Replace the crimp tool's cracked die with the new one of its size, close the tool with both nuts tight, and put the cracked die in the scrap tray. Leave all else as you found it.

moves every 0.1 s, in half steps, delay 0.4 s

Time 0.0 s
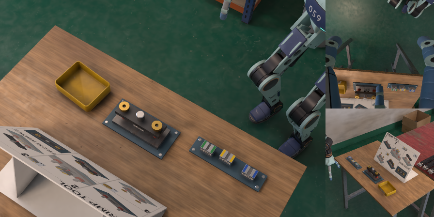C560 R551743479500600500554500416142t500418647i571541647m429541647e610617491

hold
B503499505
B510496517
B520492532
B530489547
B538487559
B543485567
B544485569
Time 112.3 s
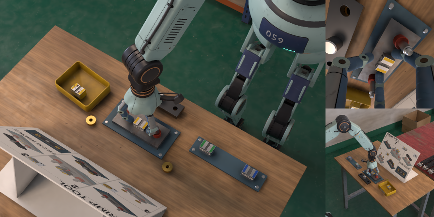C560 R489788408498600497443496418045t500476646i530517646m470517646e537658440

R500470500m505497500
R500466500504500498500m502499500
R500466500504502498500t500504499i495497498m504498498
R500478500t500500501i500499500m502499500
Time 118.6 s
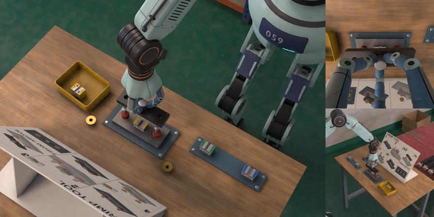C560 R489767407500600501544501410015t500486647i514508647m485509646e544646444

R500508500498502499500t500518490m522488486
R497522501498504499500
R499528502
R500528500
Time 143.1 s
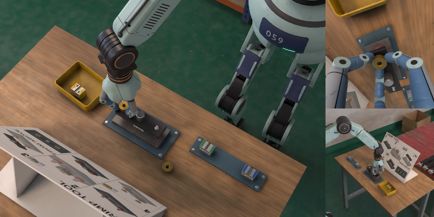C560 R477777413500600500600500505023t500480646i517509646m483510646e534657445

R500500500500614500500
R500500500500614500500
R500498500500614500500
R500498500500614500500
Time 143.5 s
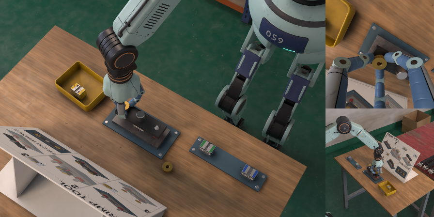C560 R477777413500600500577500436023t500480646i517509646m484510646e534657445

R500500500500614500500m510491494
R502500501500614500500
R502500501500614500500
R502500501500614500500
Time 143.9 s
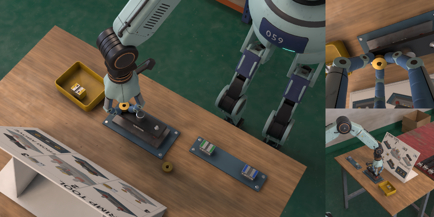C560 R477777413500600500503500400022t500480646i517508646m484510646e534657445

R500498500501614498500
R499500502501614498500
R501500503500614500500
R502498501500612500500
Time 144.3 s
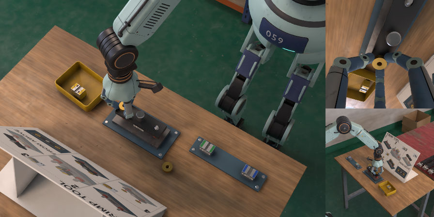C560 R477777413500600500427500432022t500480646i517509646m483510646e534657445

R502498501500612500500
R502498501500612500500i488496495m510490494
R502498501500614500500
R502498501500614500500
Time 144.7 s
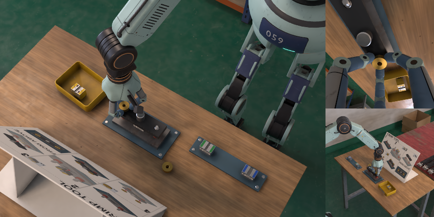C560 R476777413501600500401500511022t500480646i517509646m483510646e534657445

R503498499502614501500
R501498498502614501500
R500498500500614500500
R500498500500614500500
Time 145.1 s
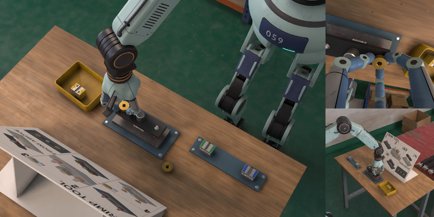C560 R476777413501600500442501582023t500480646i517509646m483510646e534657445

R501498498500606500500t500506498i491497496m508493496
R501498498500566500500t500502499i497499499m503498499
Rt500499500i501501500m499501500
Rt500497500i503502500m497502500
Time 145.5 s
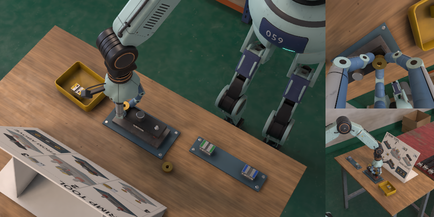C560 R477777413500600500523500597022t500480646i516509646m483509646e534657445

Rt500495500i504503500m496502500
Rt500494500i506503500m495503500
Rt500496500m496502500
Ri503501500
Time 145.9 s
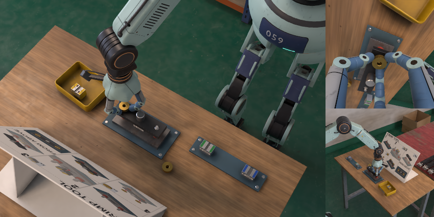C560 R477777413500600500568500574025t500479646i517510646m482510647e534657445

hold
hold
R500492500500454500500
R499484502500406500500
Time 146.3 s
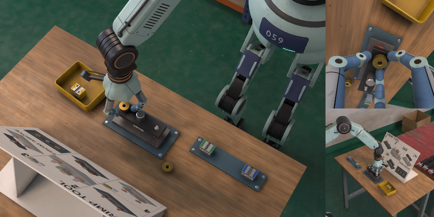C560 R477777413500600500567500574036t500473646i523513646m478513647e534657445

R500488500500388500500t500500501
R500496500500388500500
R500500500500386500500
R500500500500386500500
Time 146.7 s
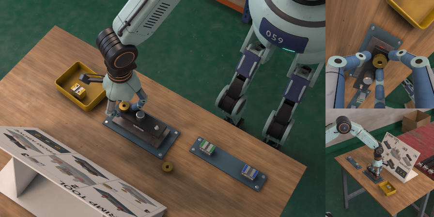C560 R477776413500600500548500588038t500473646i523513646m477513647e534657445

R500500500500386500500
R500500500500388500500
R500500500500386500500
R500500500500386500500
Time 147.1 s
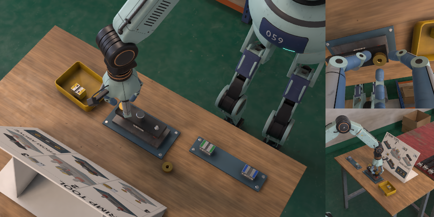C560 R477775413500600500466500594038t500473647i523513646m477513647e535656445

R500500500501388498500
R500500500501386498500
R500500500500388500500
R500500500500388500500
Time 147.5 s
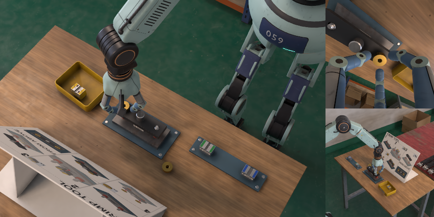C560 R477775413500600500407500537038t500473647i523513646m477513647e535656445

R500500500500386500500
R498500499500388500500
R500500500500388500500
R500500500500386500500
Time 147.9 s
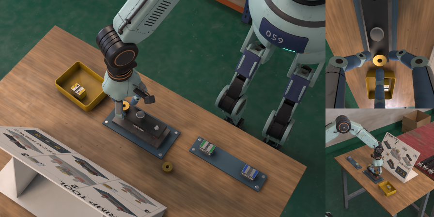C560 R477775413500600500411500454038t500473647i523513646m477513647e535656445

R500500500500386500500
R502500501501388498500
R502500501500388500500
R500500500500386500500
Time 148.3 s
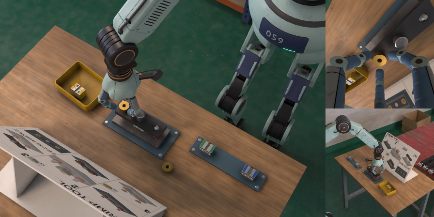C560 R477775413500600500476500403038t500473647i523513646m477513647e535656445

R500500500500386500500
R500502500500386500500
R499508502500388500500
R500516500500396500500t500506500i496498500m504498500
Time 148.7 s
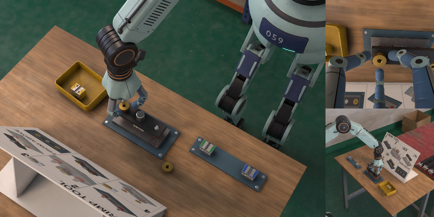C560 R477775413500600500557500418038t500473647i523513646m477513647e535656445

R500512500500434500500
R500504500500476500500t500506500i496498500m504498500
Rt500506500i496498500m504497500
Rt500506499i496498500m504497500
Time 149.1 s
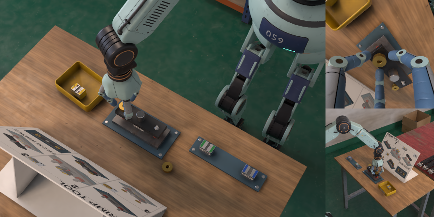C560 R477776413500600500599500488038t500473647i523513646m477513647e534656445

Rt500501499i496498500m504497500
R502500501500508500500i496498500m500500499
R502500501500546500500t500505498i497499499m504498498
R500500500500590500500t500510497i494497497m508495496
